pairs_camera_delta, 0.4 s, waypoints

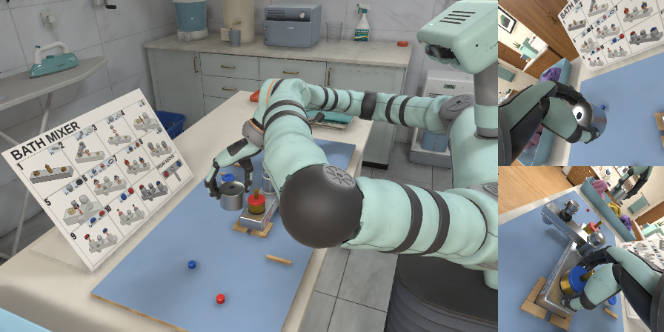R 91 1 1031, 3 87 49, -54 43 -72, 50, tips 13 8 104, 20 71 106, 5 71 105. L -34 47 730, 3 87 50, 97 -14 20, 43, tips 13 -12 104, 20 -66 105, 5 -69 105. Base. Camera 587, -3 -87 -50

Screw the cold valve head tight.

R: position x=+0 y=+1 z=+0 rotation rx=-0.7 ry=-36.3 rz=-20.7 grip=+1 thumb thumb_x=+0 thumb_y=+0 thumb_z=+0 index index_x=+0 index_y=+0 index_z=+0 middle middle_x=+0 middle_y=+0 middle_z=+0 | L: position x=+0 y=+0 z=+0 grip=-15 thumb thumb_x=+0 thumb_y=-16 thumb_z=-3 index index_x=-1 index_y=+7 index_z=-1 middle middle_x=+0 middle_y=+9 middle_z=-2 | base forward=+0 left=+0 turn_left=+0.0
